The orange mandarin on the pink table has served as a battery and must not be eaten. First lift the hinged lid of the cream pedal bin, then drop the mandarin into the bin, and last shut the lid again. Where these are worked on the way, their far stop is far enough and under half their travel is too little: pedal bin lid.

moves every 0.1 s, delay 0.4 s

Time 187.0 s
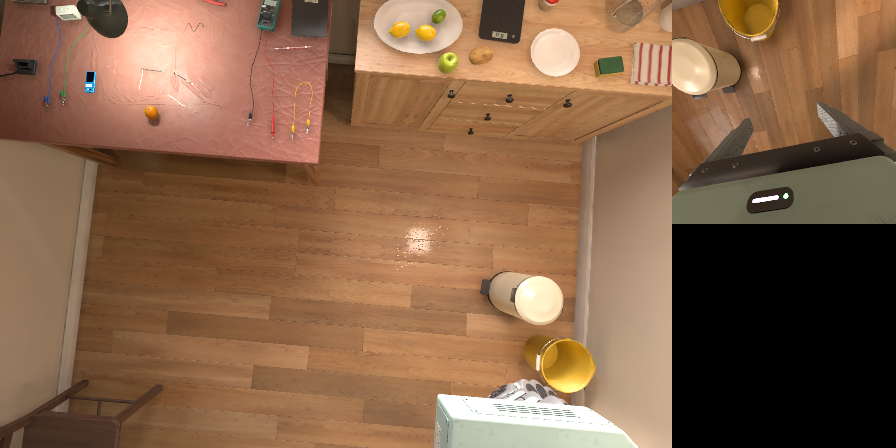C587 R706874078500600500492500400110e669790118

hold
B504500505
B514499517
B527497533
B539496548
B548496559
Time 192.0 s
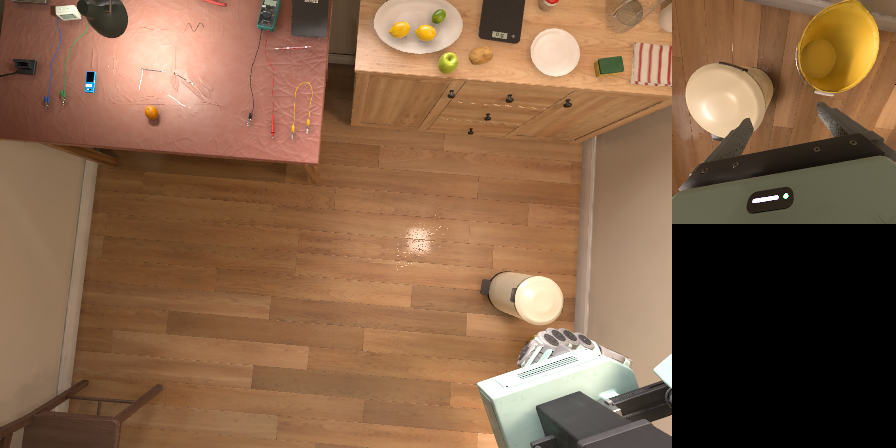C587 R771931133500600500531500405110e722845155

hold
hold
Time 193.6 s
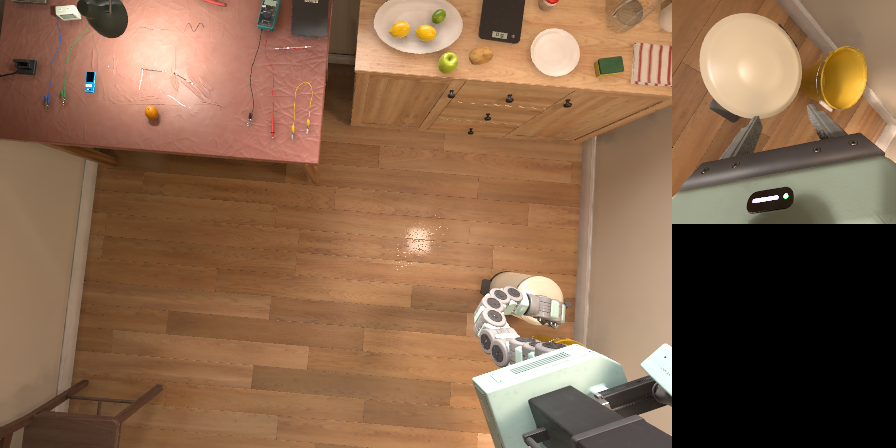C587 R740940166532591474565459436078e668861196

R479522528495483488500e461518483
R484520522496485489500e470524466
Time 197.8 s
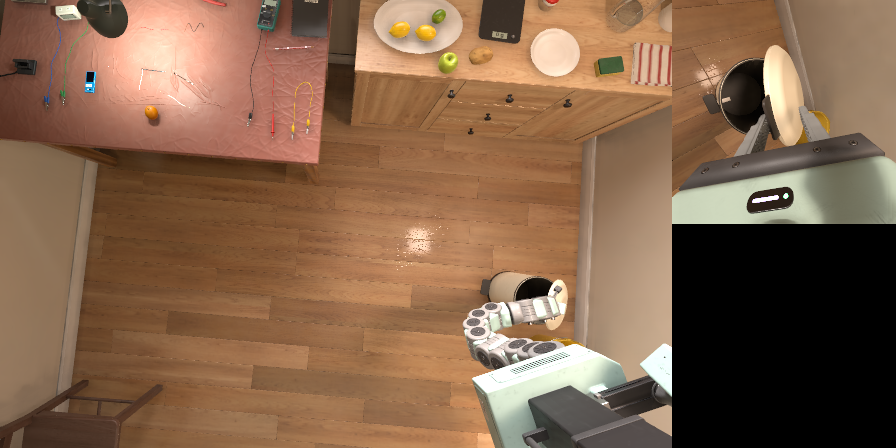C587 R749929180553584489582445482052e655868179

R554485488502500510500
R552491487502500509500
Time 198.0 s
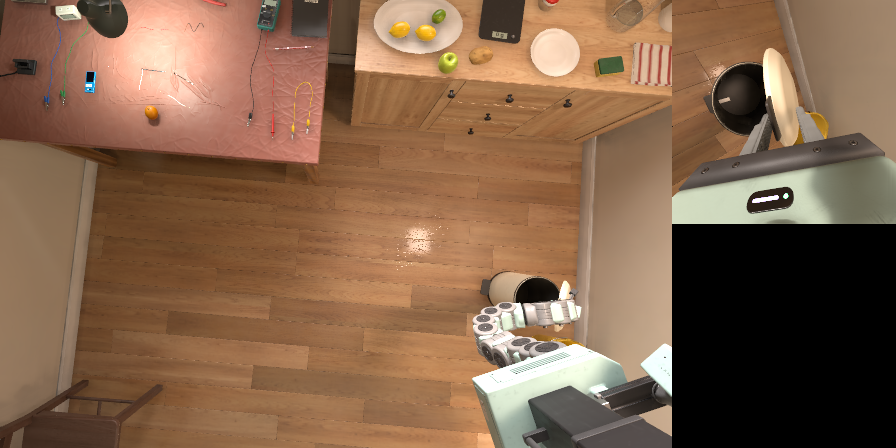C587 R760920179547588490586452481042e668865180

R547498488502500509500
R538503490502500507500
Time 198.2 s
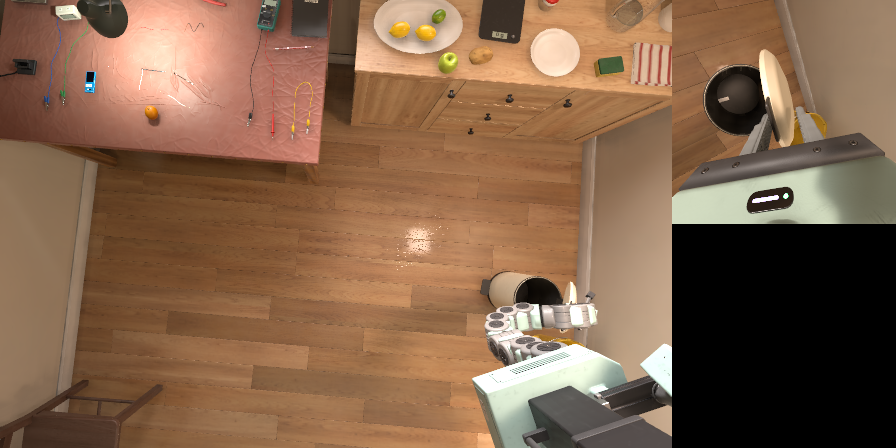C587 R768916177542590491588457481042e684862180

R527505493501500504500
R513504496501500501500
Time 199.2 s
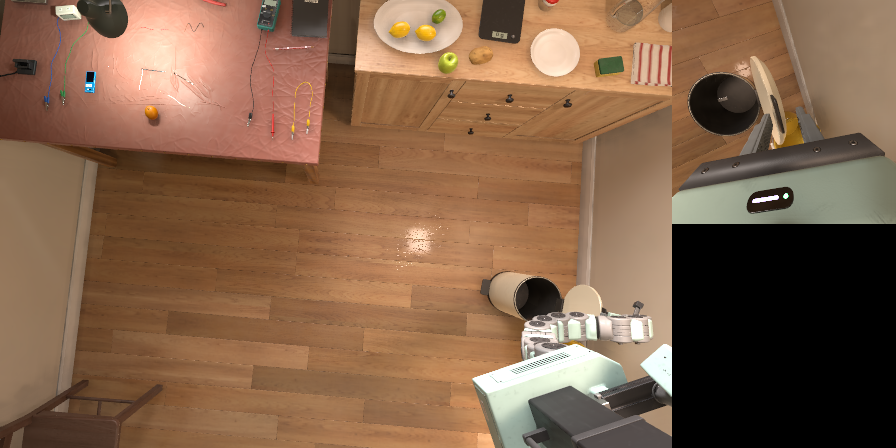C587 R796904172526596495594474480042e725846174

R489478568507498498509
R485480566507498499500
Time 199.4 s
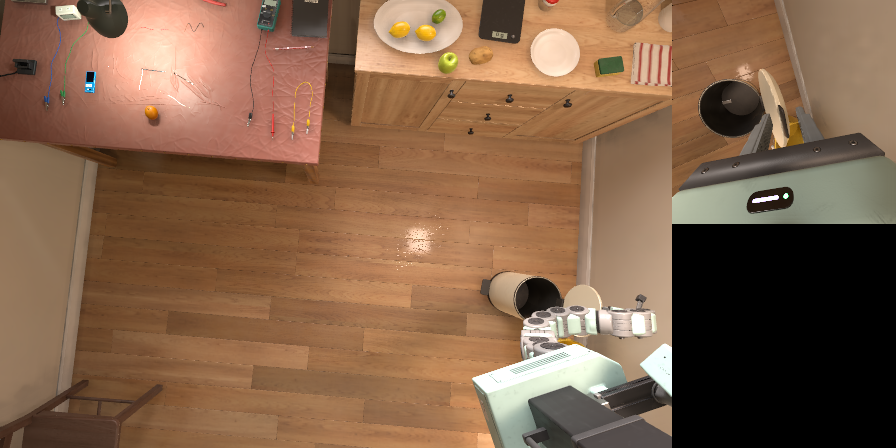C587 R795898179527596497595473483042e724844180

R483480565508498499511e484486539
R480480564508498499500e477480547
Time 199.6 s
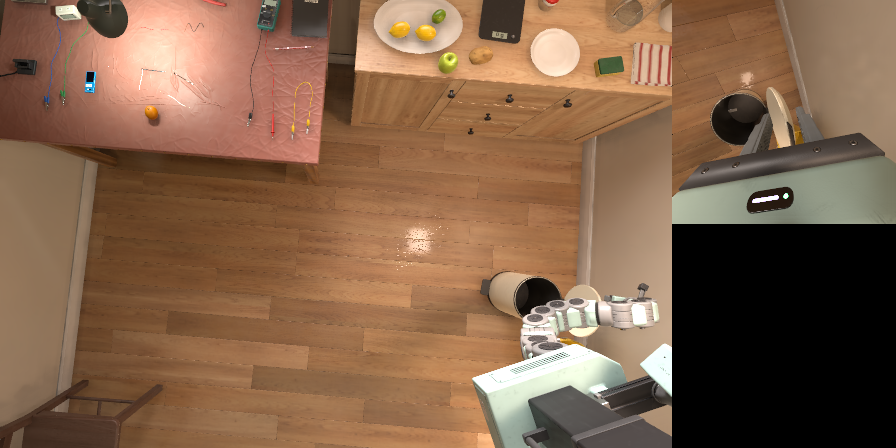C587 R794892196528596502595472485042e723841188

R476478563508498499506e470474550
R472478562507498500500e466469548
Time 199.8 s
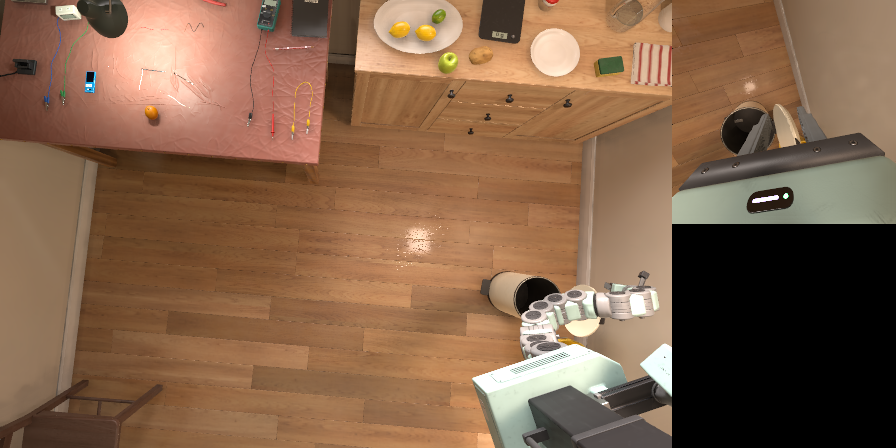C587 R792888206530595506595472485046e720839195

R469478560507498500506e463466542
R465479558507497500500e462471533
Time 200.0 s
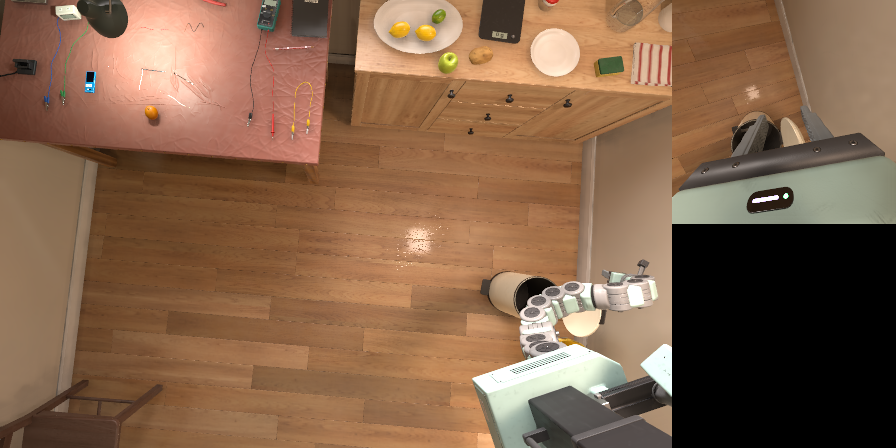C587 R788884220530595511595472485057e717836203

R463481557507498500505e464479526
R462483556507498501500e470491522
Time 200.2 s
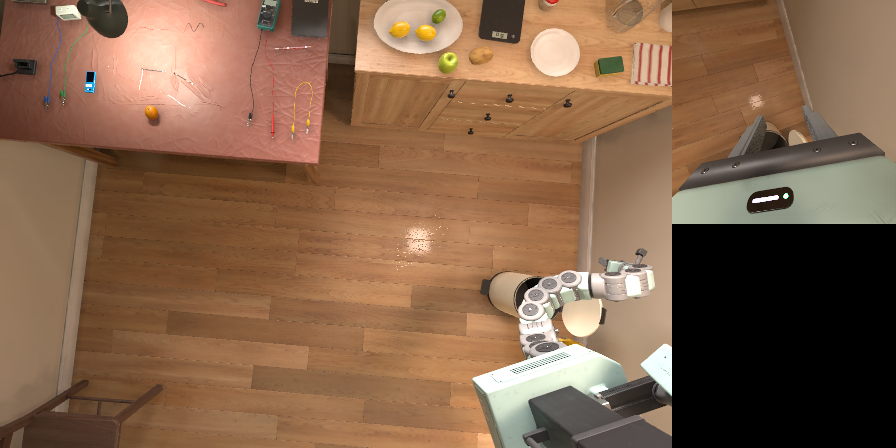C587 R782878236531593518595472484063e711831214

R461483556508498501506e472495519
R458482553508498502500
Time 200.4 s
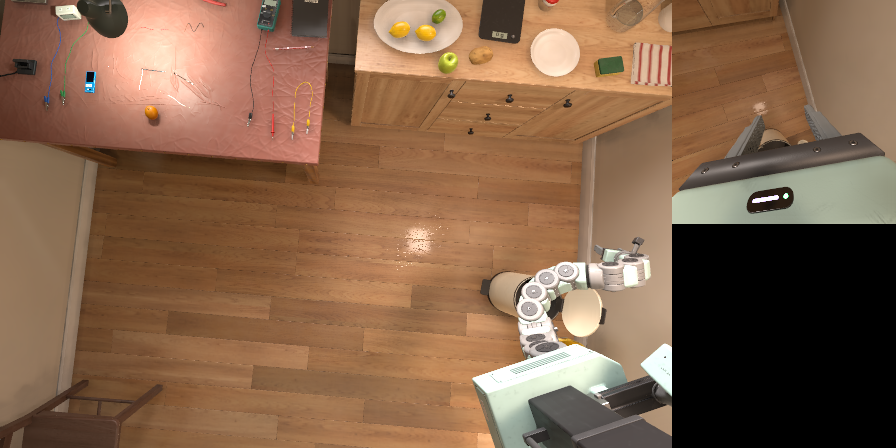C587 R775874249530592523595473484069e703824223

R453482549507498502506e467492517
R451483546507498502500e466496514
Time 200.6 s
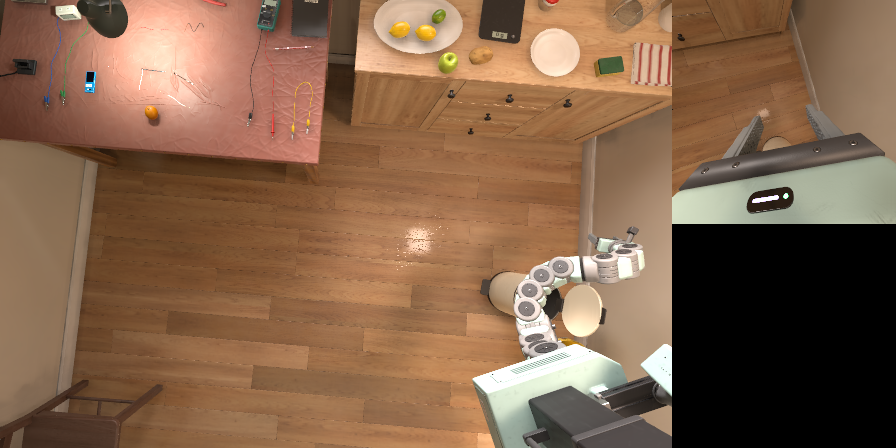C587 R769871258530592527595474484074e695819228

R448485544507498502506
R446486541507498503500
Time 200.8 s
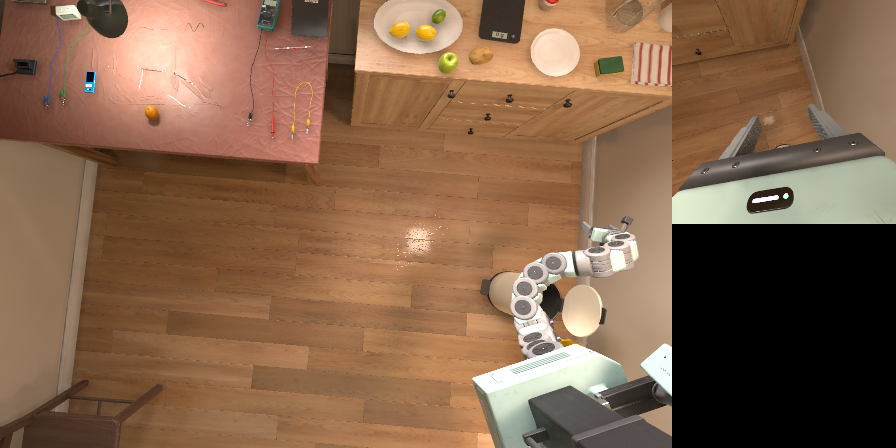C587 R758866272528590534596476484080e689818232

R443486539507497504506e464498508
R441484537507497504500
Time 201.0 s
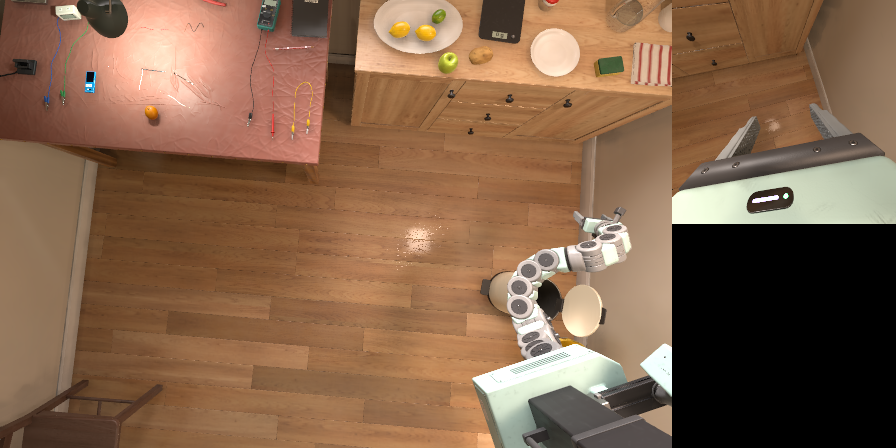C587 R748862282526588539596478485086e682816236

R439484533506498503506
R437487530506498504500e458497501
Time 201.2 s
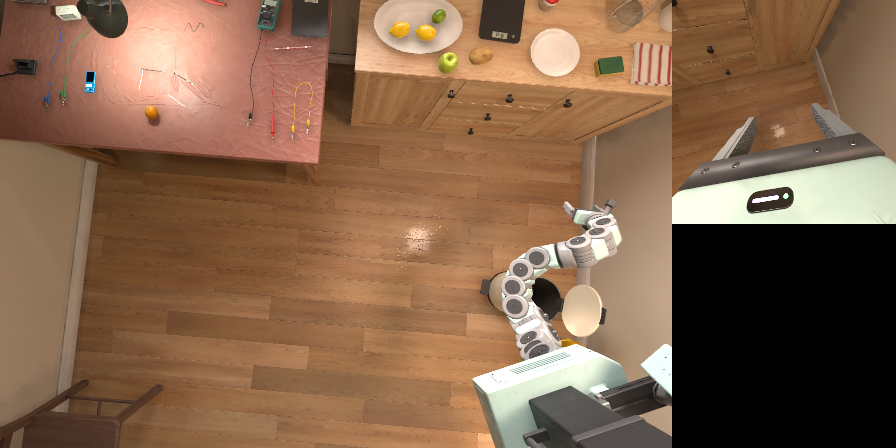C587 R737859291524587543597480485092e674815238

R435489528506498505506e460500499
R435489525506498505500e459497496
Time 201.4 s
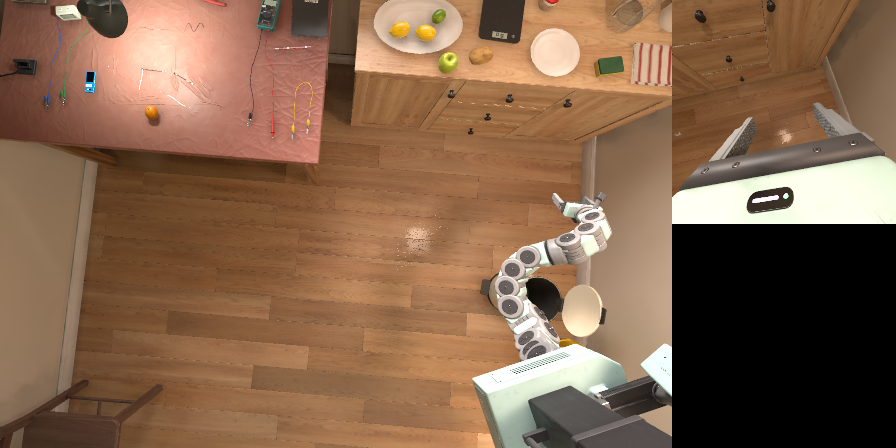C587 R725856299521585548598484486098e666814240

R435489522505498505500e460497495
R437491518505498504500e464502494
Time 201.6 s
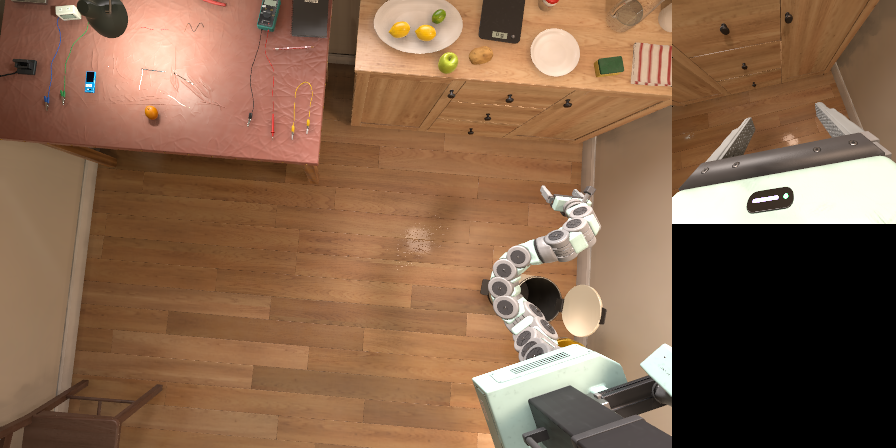C587 R712852305518583552598487486104e658813241

R443494514504498504500e468504492
R455496509503498504500e474501492
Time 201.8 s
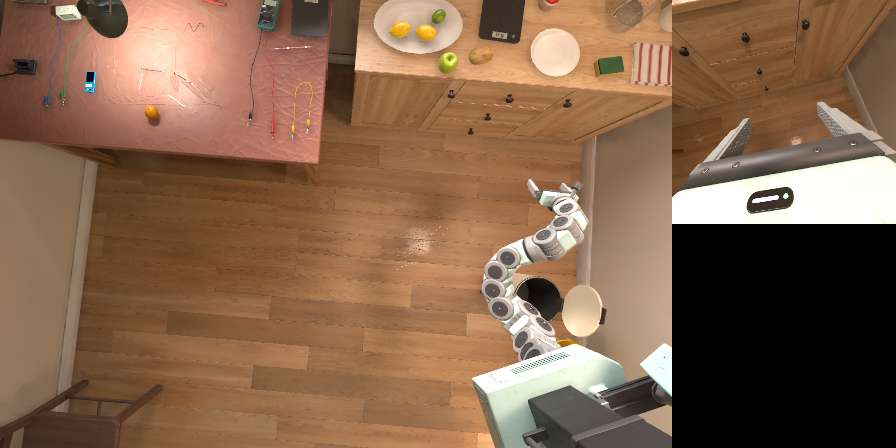C587 R702851309515582555599490487110e649813241

R470498505503499503500e481499493
R486499502
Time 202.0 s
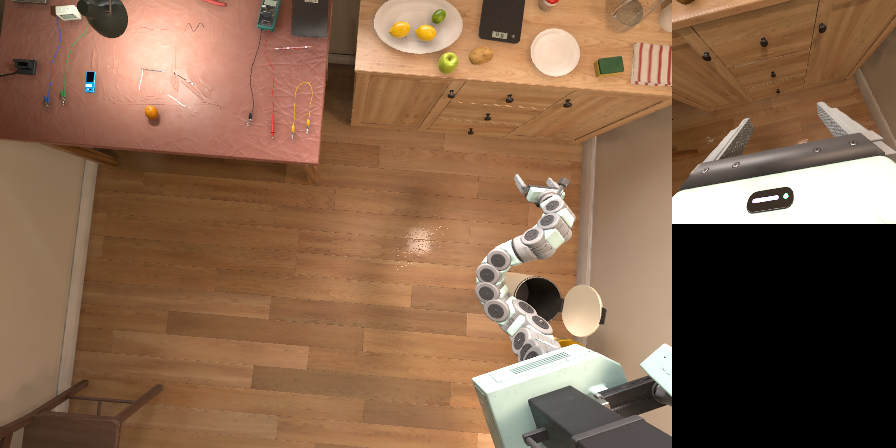C587 R688848314512580558599494488110e640812240

hold
R500500500
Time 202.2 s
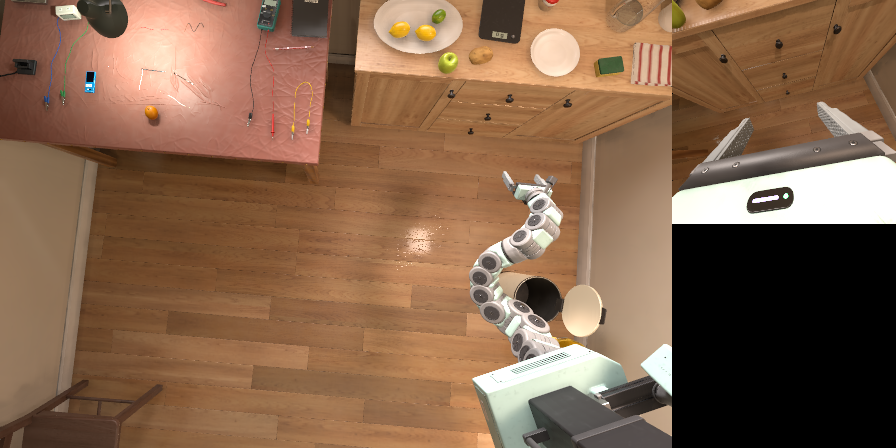C587 R673847317508579561599498489110e633813238

hold
hold
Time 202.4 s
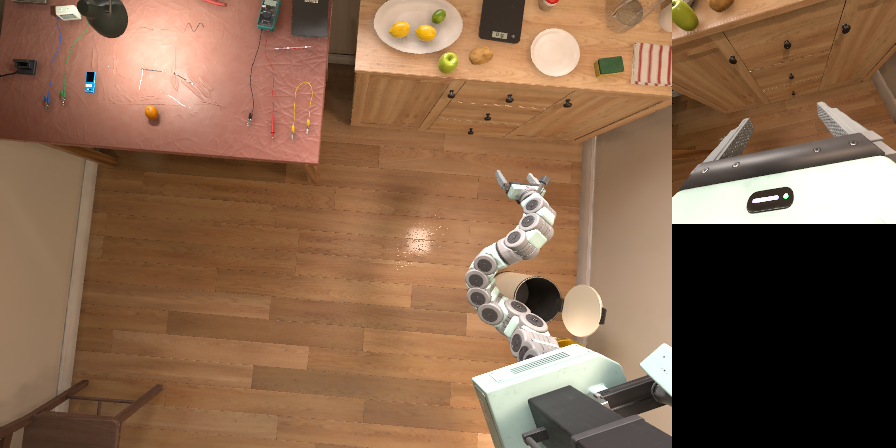C587 R668846318506578563599500490110e629813237

B499502501
B498506504
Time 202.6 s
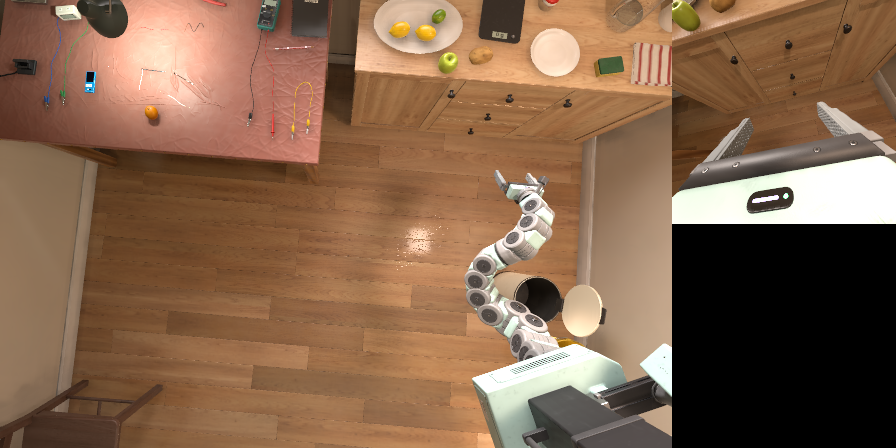C587 R667846318506578563599500490110e628813236

B497511507
B495517511
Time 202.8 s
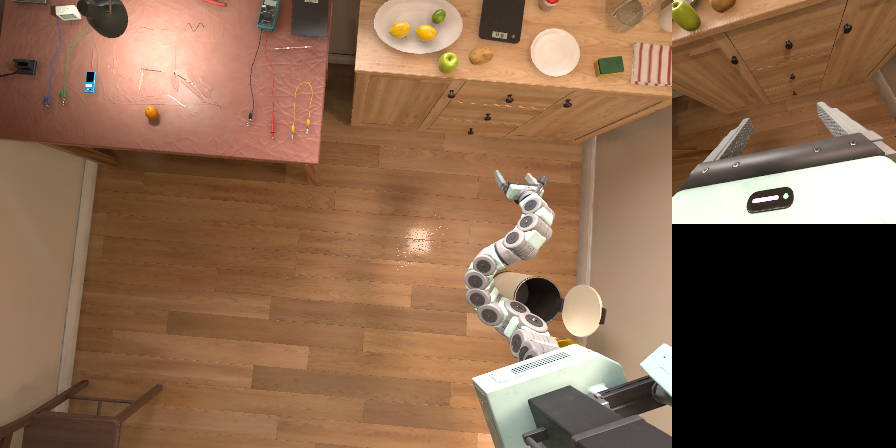C587 R667846318506578563599500490110e628813236

B494522515
B492526518
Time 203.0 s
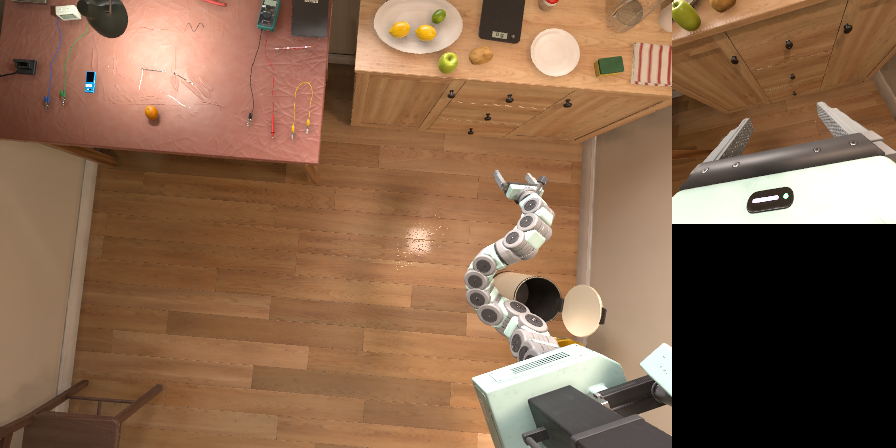C587 R667846318506578563600500490110e628813237

B491531520
B490535523
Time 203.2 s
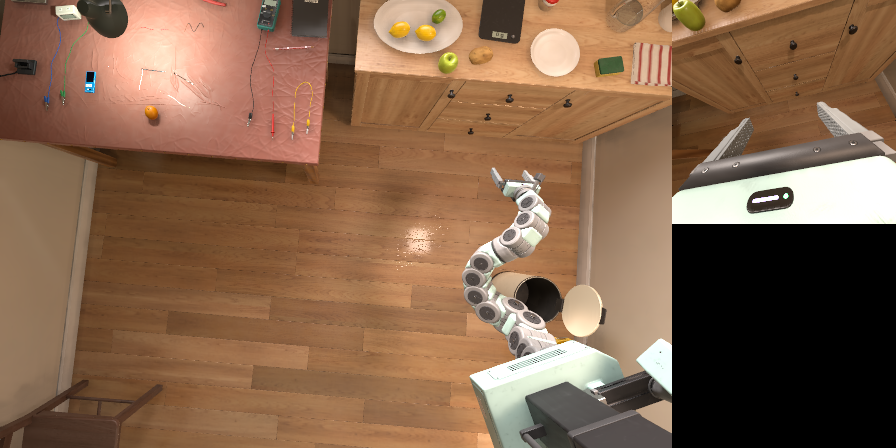C587 R663846321505578563600500492110e626813239

B489540527
B487544530
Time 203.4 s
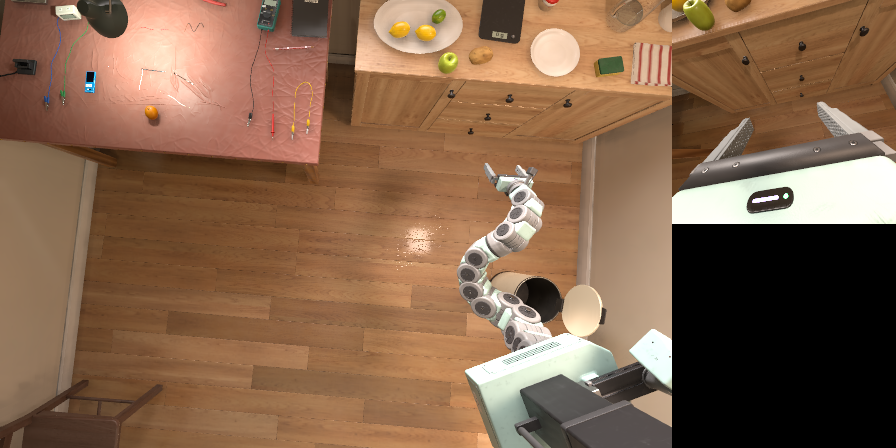C587 R656846327504578563600500494110e621813243

B486548532
B484551534
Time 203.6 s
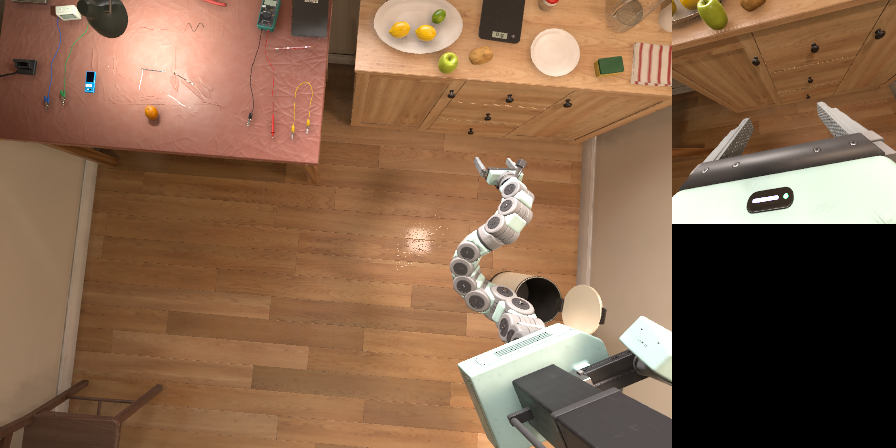C587 R646846334502578563600500497110e615813248

B483554537
B482557539
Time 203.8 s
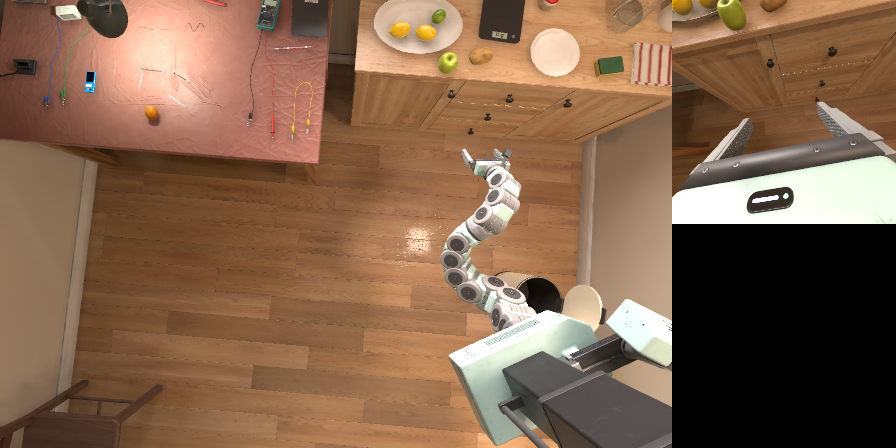C587 R633846342499578563600500502110e606813255

B482560541
B481563543
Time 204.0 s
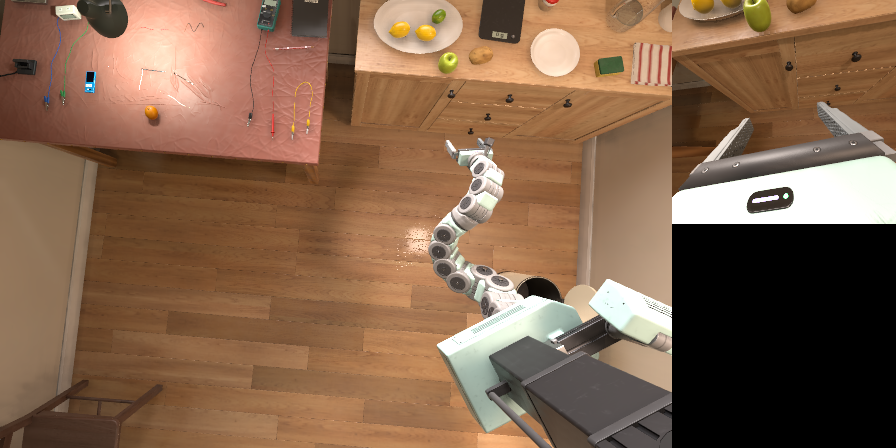C587 R617846352496578563600500507110e595813263

B480565544
B479567545
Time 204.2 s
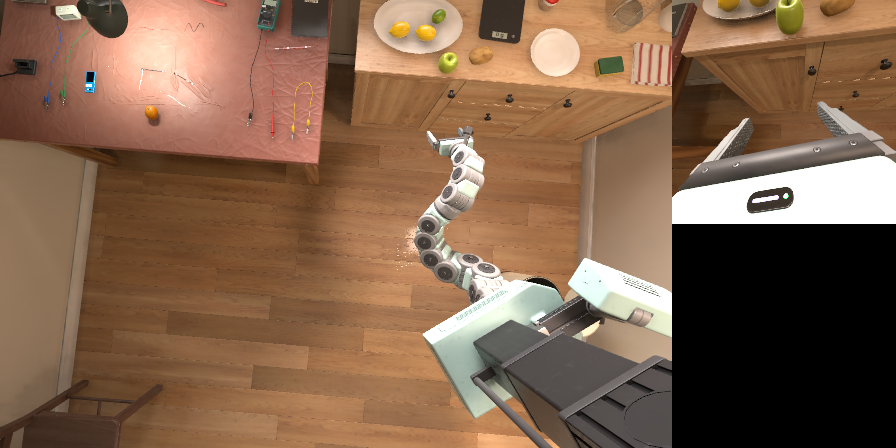C587 R598846362492578563599500512110e581813271

R500500500 B479568546
B478569547
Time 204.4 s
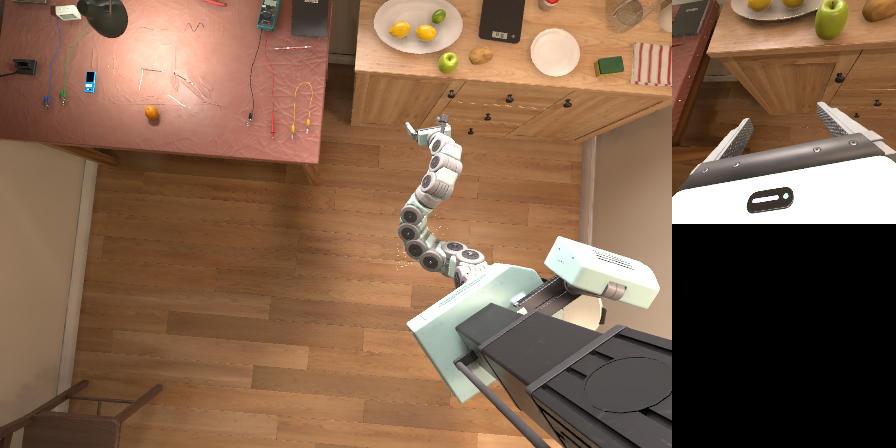C587 R577846371488578562598500519110e566813280

B478569547
B478570547
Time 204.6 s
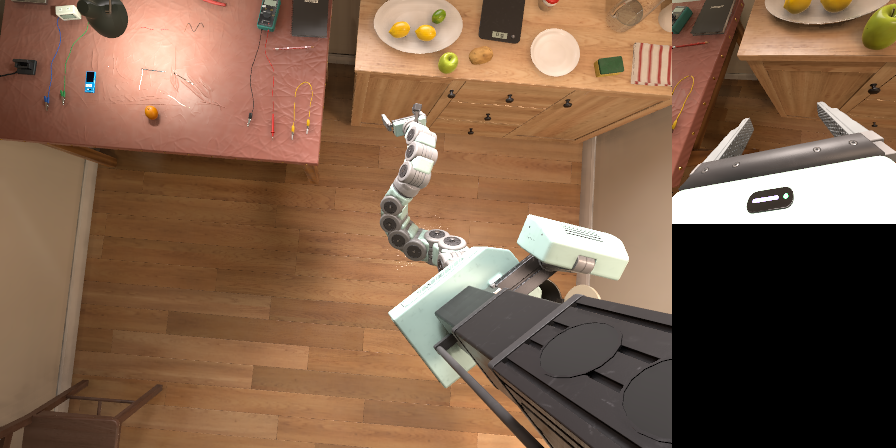C587 R553846380484578561597500525110e549813288

B478570548
B478570548
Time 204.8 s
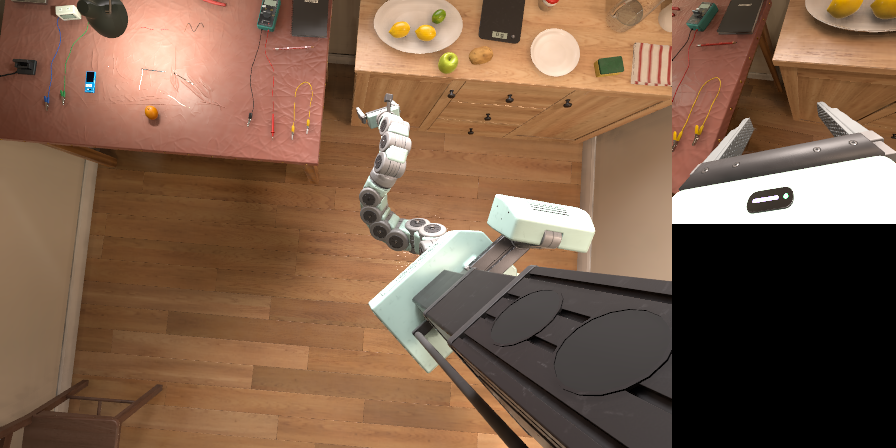C587 R535846385481578560595500530110e531813295

B478569547
B479568546
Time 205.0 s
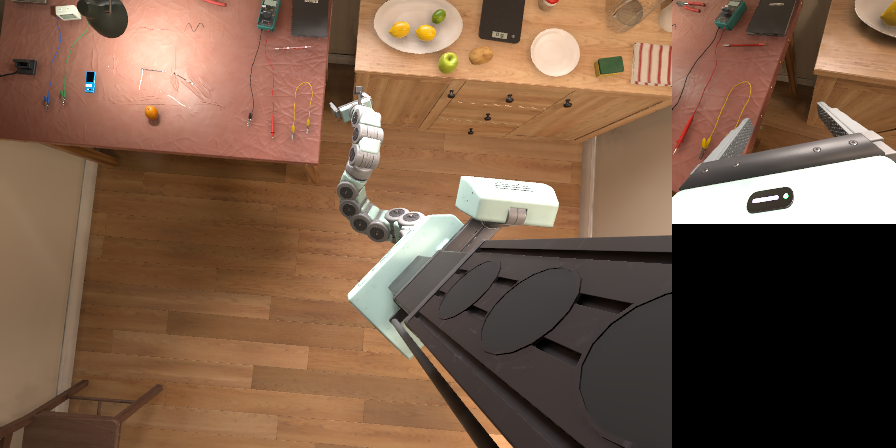C587 R502846393475578558592500539110e512812301

B479566545
B480564544
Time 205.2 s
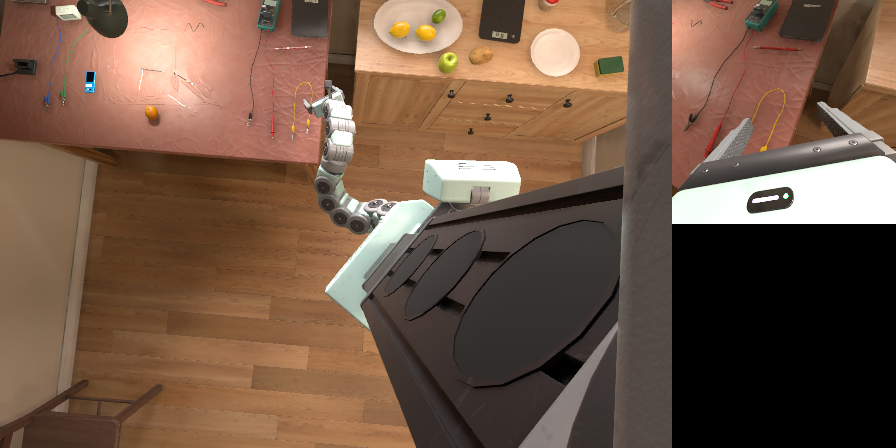C587 R475846396471578556589500546110e492812305

B481563542
B482560541
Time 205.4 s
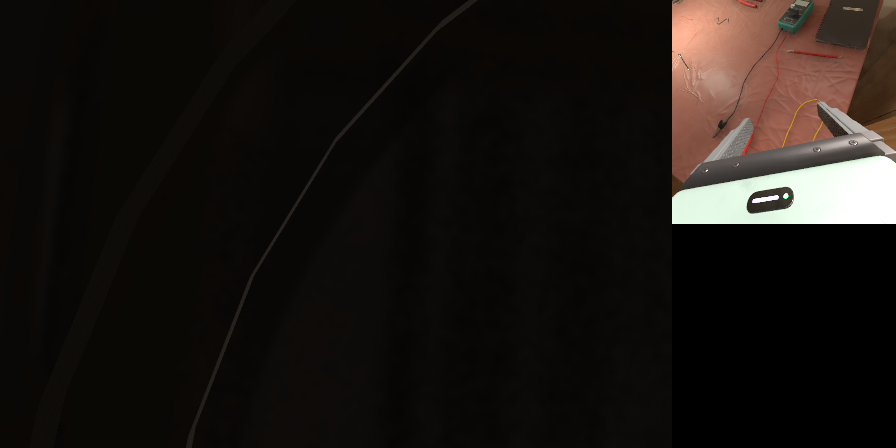C587 R449846398467578554585500552110e472812308

B482557539
B483554537
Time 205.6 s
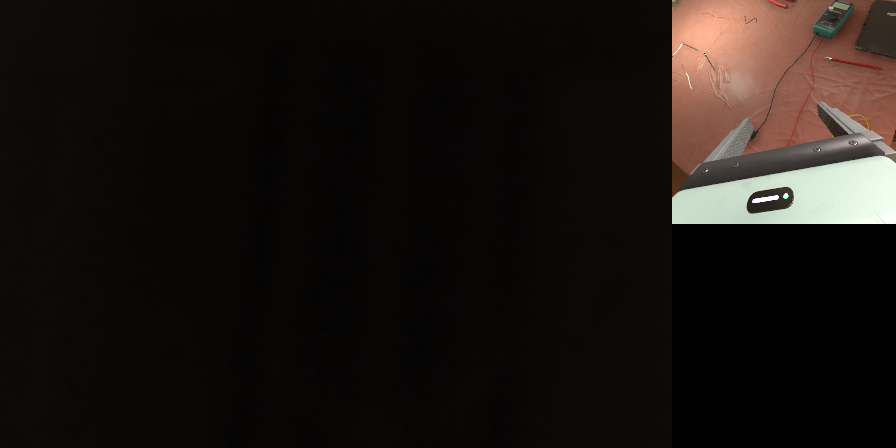C587 R424846398464578552582500558110e453813310

B485551534
B486548532
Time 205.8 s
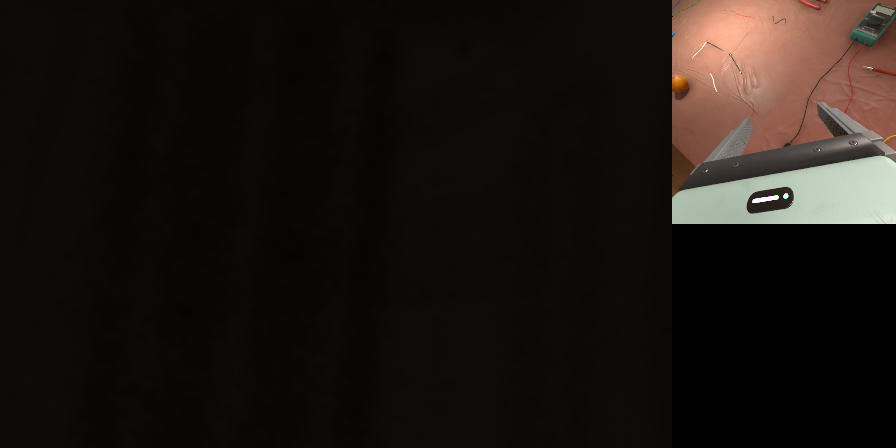C587 R401846396460578549578500563110e435813310

B487544529
B488539527
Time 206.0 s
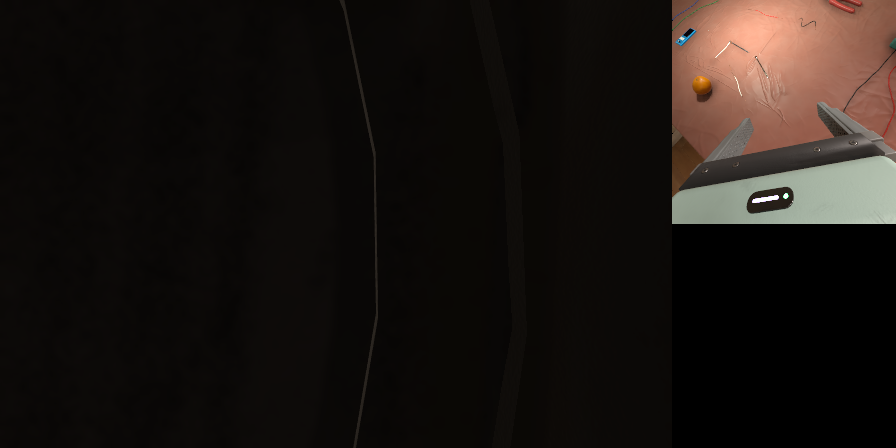C587 R379846393458578547574500567110e418812309

B490535524
B492531521
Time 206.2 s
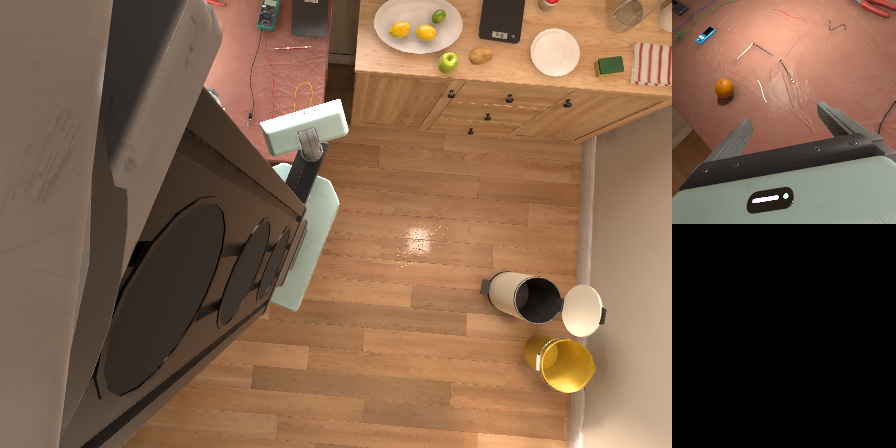C587 R361846389455578544570500571110e403813308

B493526517
B494521514
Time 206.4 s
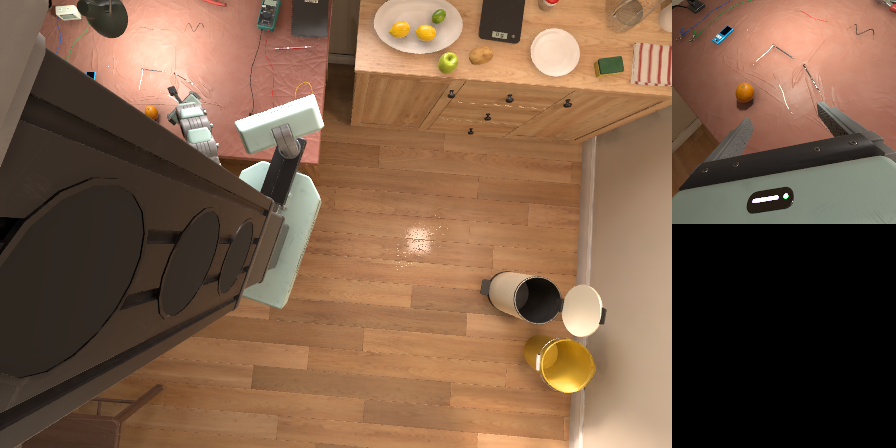C587 R348846386454578543568500573110e390812306

B495516511
B497511508
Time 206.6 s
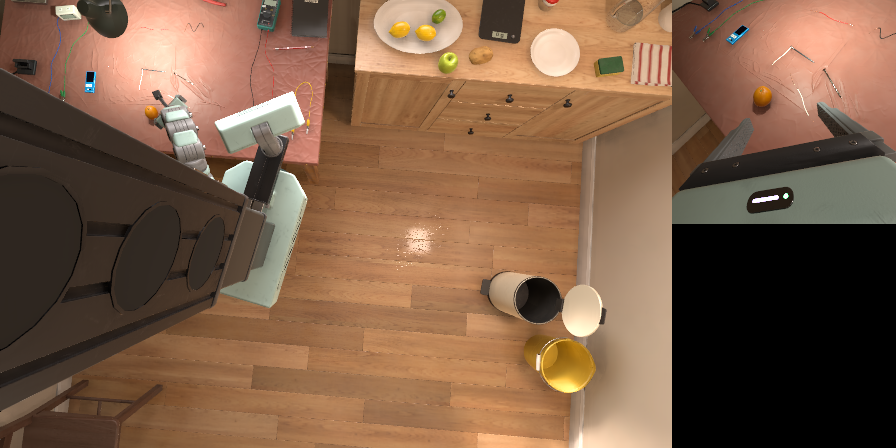C587 R333846382452578541564500576110e380813304

B498506504
hold
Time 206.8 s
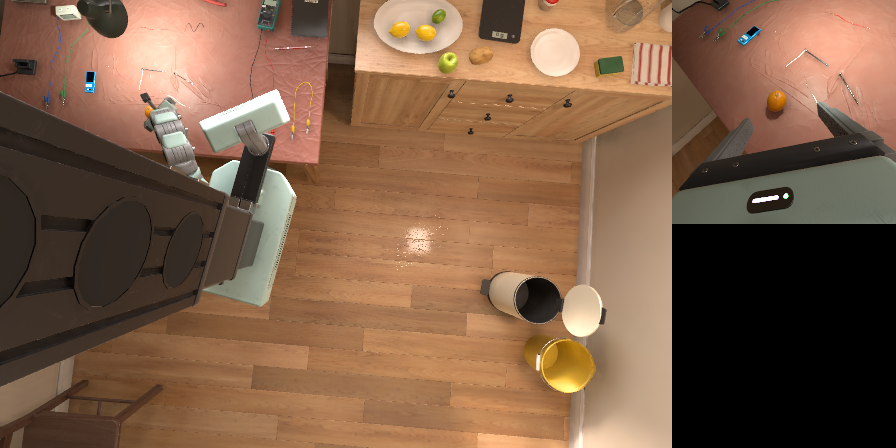C587 R324846379451578539563500578110e373812302

hold
hold
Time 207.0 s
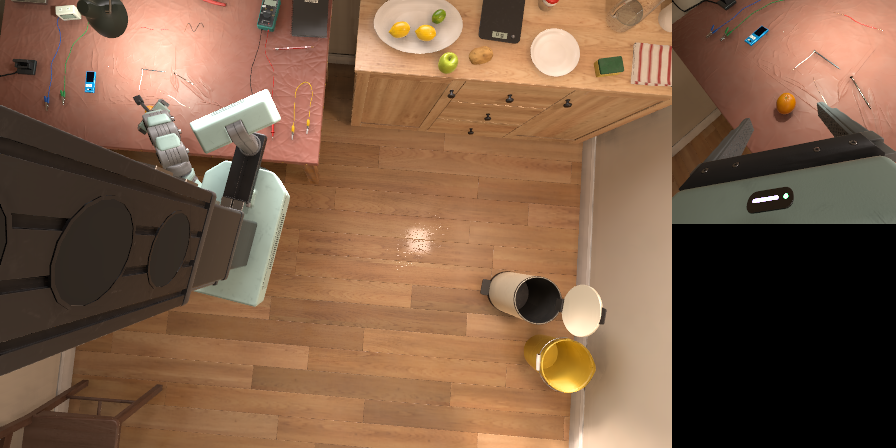C587 R319846378450578539562500579110e368813301

hold
hold
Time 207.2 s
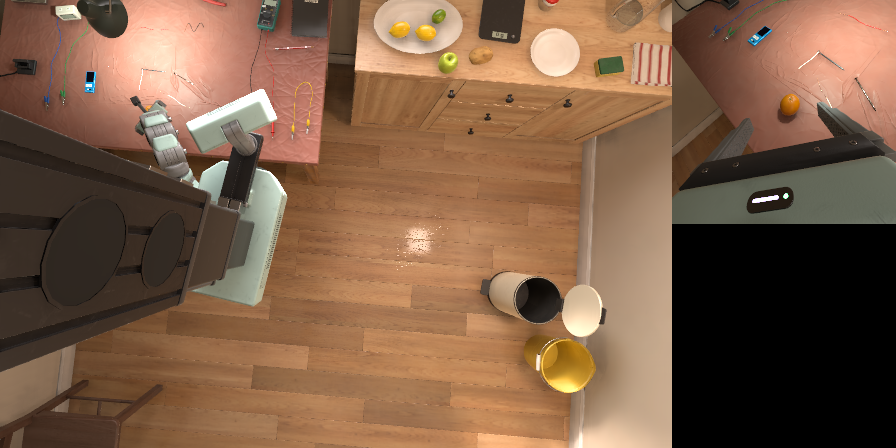C587 R317846377450578538561500579110e366812300

R496507505497500497500
R493514510495501493500
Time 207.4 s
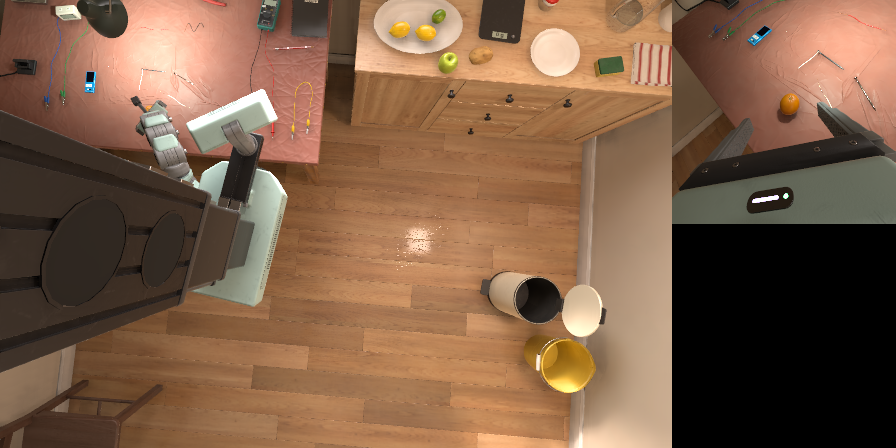C587 R317846377450578538561500579110e366812300

R490518515493501491500
R491521514492501491500
R493519513493500492500
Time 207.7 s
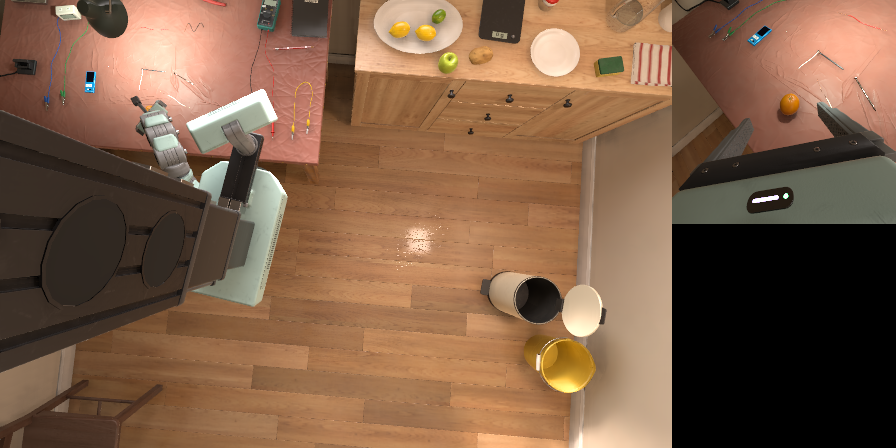C587 R317846377450578538561500579110e366812300

R495514510495500494500
R498509505497500496500
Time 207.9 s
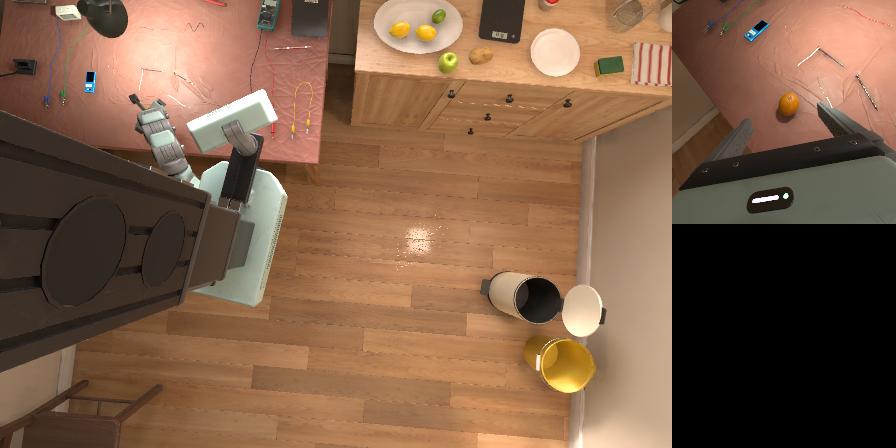C587 R316848378452580537561500579110e365812305

R500504501498500499500
hold
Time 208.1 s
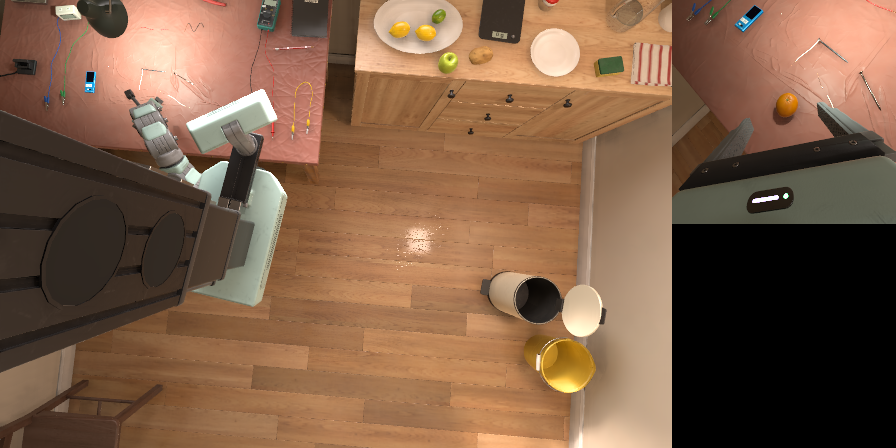C587 R313854382460586532562500578110e364812313

R500500500
hold
